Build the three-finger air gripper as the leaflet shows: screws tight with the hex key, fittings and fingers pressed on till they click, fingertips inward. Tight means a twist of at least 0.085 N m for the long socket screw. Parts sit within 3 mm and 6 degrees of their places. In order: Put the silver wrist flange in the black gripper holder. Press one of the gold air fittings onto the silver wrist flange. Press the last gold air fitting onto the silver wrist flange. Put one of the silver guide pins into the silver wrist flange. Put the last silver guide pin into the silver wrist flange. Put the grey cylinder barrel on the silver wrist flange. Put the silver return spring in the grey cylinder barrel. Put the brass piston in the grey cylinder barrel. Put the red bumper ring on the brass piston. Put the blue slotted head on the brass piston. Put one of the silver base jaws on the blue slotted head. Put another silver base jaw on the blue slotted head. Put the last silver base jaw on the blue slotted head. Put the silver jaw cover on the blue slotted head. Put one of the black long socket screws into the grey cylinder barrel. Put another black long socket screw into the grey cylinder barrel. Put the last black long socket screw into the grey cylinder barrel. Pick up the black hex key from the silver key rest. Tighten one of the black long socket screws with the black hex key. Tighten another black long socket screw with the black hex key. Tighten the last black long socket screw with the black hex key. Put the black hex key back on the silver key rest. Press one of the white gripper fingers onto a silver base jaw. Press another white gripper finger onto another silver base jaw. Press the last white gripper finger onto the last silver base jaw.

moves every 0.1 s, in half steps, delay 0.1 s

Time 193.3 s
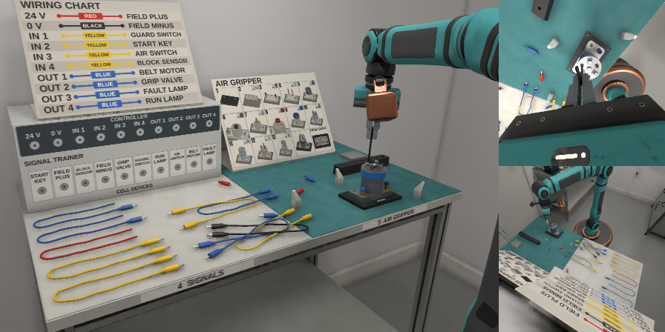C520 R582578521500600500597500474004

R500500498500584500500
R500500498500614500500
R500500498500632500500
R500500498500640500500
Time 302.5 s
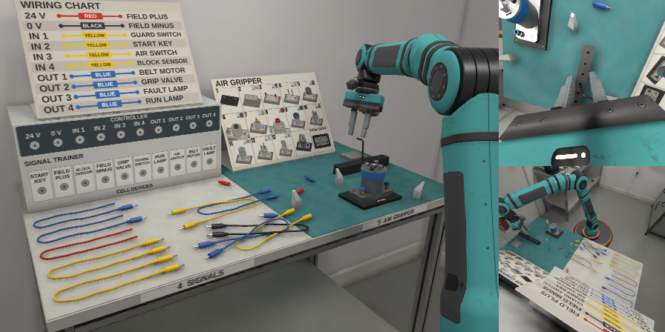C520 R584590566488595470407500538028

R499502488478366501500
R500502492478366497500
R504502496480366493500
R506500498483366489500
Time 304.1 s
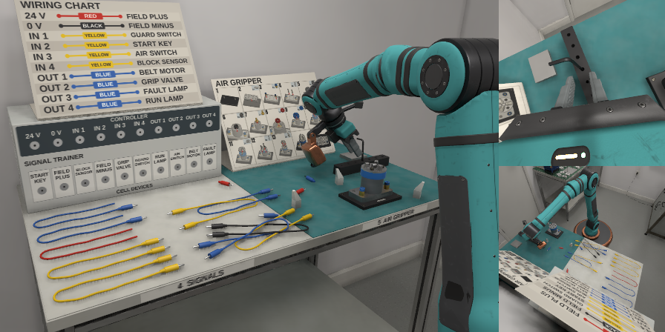C520 R588607570559578521534500406028

R524514505
R516508503
R510502501500500500472
hold
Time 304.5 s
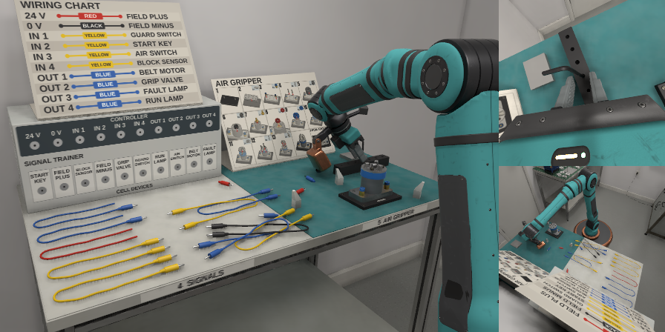C520 R591610571558578521534500406028

R502498498
hold
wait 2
R500484498
R502466498
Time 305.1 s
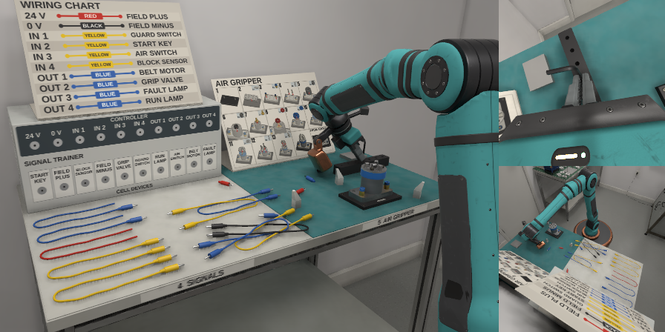C520 R592610571558578521534500406004

R502446498
R502438498
R500450500
hold
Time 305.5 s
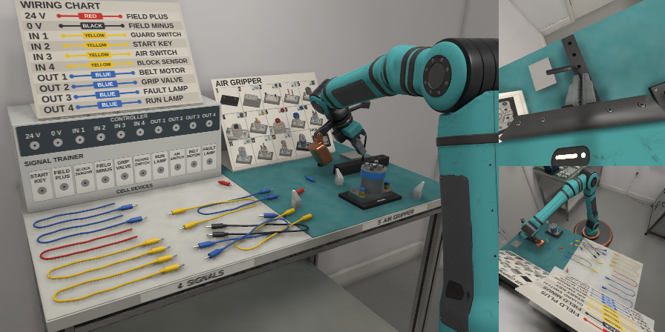C520 R592602571558579521534500406004

hold
hold
hold
R499492512495498514500
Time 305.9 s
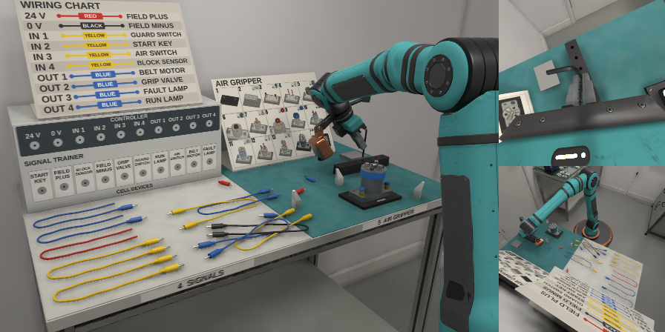C520 R592600571558578521534500406004

R497488524488496529500
R492496534477494559500
R486506535468490582500
R480514537461488600500
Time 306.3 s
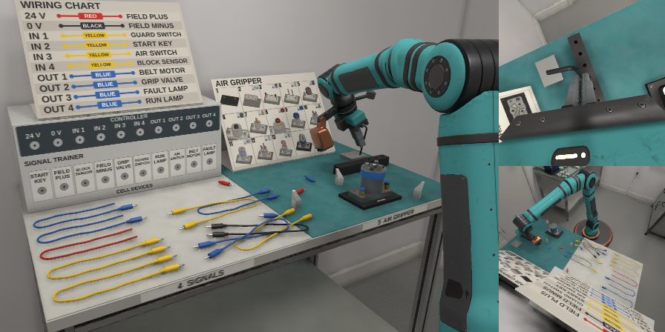C520 R591600575536592513537499407004

R476516541456486610500
R476516543452486614500
R476514541448486613500
R478510535446486613500
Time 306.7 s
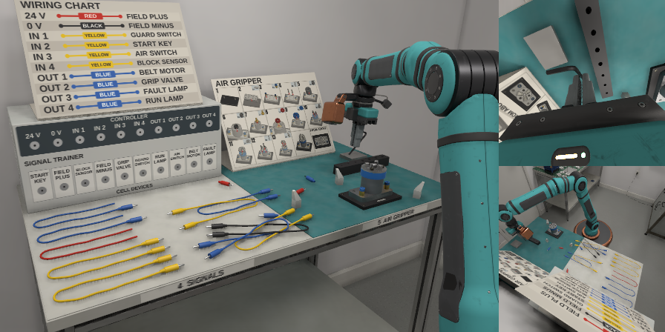C520 R587604582478597488544499410004

R480508529446486609500
R488518529455488588500
R494530532469492560500
R497536526482496533500
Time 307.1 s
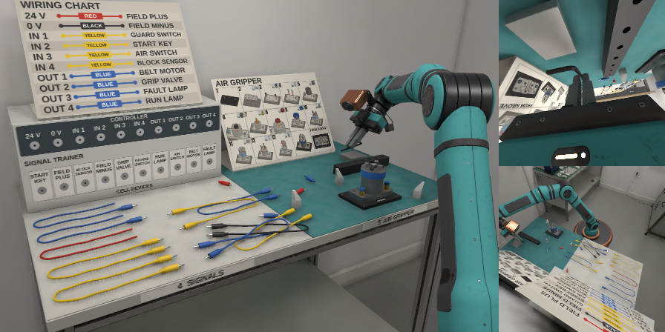C520 R584606587439570464550500413004

R497534514
R498522504
hold
hold
